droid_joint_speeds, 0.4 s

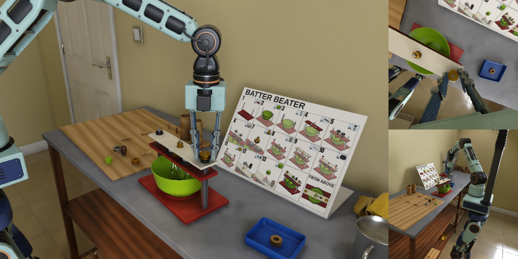R joints 35 40 -13 78 10 63 92, 454 -399 193, 0 1 -100, 61 -79 0, 30. Torso joints 435. Base. Camera -59 -905 559, 63 67 -39, 73 -68 0

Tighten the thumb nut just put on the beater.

[-0.23, 0.05, -0.38, 0.00, 0.28, 0.03, 1.81, 1.00, 0.002, 0.000, 0.000, 0.000]
